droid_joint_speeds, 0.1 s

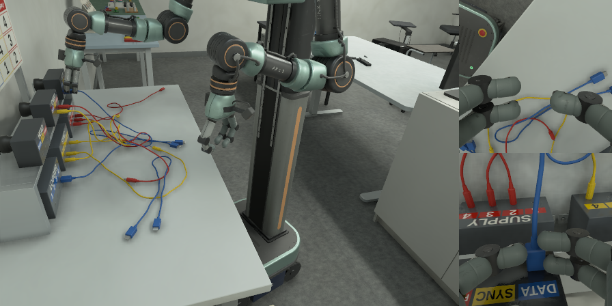R joints 18 9 85 10 -87 -74, 573 -298 157, 27 1 -96, 27 96 8, 10, tips 0 -16 130, 12 10 129, -12 14 130. L joints -14 13 124 13 -105 -149, 353 272 171, 8 -1 -100, 92 39 7, 24, tips 0 21 129, 12 -20 131, -12 -20 130. Torso joints 887. Base. Camera 715 838 580, -49 -69 -53, -83 56 5

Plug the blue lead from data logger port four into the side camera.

[0.01, 0.01, -0.01, 0.01, 0.01, 0.00, 0.79, 0.000, 0.000, 0.000, 0.000, 0.010, -0.009, 0.000, 0.017, 0.000, 0.01, -0.02, 0.00, -0.02, -0.01, -0.01, 0.81, 0.000, 0.000, 0.000, 0.000, 0.000, 0.000, 0.000, 0.000, 0.000, 0.000, 0.000, 0.000, 0.00]
